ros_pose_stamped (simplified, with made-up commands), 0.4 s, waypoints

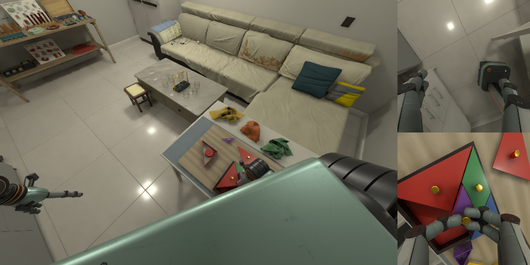R 210 -329 878, 4 -11 -99, 12 -99 12, 2, tips 0 -10 128, 12 8 130, -12 9 130. L 379 492 1029, 0 0 -100, 0 -100 0, 126, tips 0 75 145, 12 -74 147, -12 -74 147. Base. Head -20 56. Camera 118 -22 1635, 53 -19 -83, -34 -94 0
right_pose: {position: {x: 0.2097, y: -0.3293, z: 0.8785}, orientation: {x: 0.997, y: 0.059, z: 0.014, w: 0.057}}
right_gripper: {position: 0.0018}
right_thumb: {thumb_x: 0.0000, thumb_y: -0.0103, thumb_z: 0.1279}
right_index: {index_x: 0.0115, index_y: 0.0084, index_z: 0.1300}
right_middle: {middle_x: -0.0115, middle_y: 0.0086, middle_z: 0.1298}
left_pose: {position: {x: 0.3795, y: 0.4924, z: 1.0289}, orientation: {x: 1.000, y: 0.000, z: -0.001, w: 0.001}}
left_gripper: {position: 0.1261}
left_thumb: {thumb_x: 0.0000, thumb_y: 0.0751, thumb_z: 0.1454}
left_index: {index_x: 0.0115, index_y: -0.0741, index_z: 0.1465}
left_middle: {middle_x: -0.0115, middle_y: -0.0741, middle_z: 0.1465}
base: {forward: 0.0000, left: 0.0000, turn_left: 0.000}
head: {pan: -0.349, tilt: 0.976}

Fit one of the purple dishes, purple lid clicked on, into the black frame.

right_pose: {position: {x: 0.2104, y: -0.3298, z: 0.8654}, orientation: {x: 0.997, y: 0.058, z: 0.015, w: 0.057}}
right_gripper: {position: 0.0002}
right_thumb: {thumb_x: 0.0000, thumb_y: -0.0039, thumb_z: 0.1244}
right_index: {index_x: 0.0115, index_y: 0.0027, index_z: 0.1269}
right_middle: {middle_x: -0.0115, middle_y: 0.0025, middle_z: 0.1267}
left_pose: {position: {x: 0.3797, y: 0.4919, z: 1.0291}, orientation: {x: 1.000, y: 0.000, z: -0.001, w: 0.001}}
base: {forward: 0.0000, left: -0.0001, turn_left: 0.000}
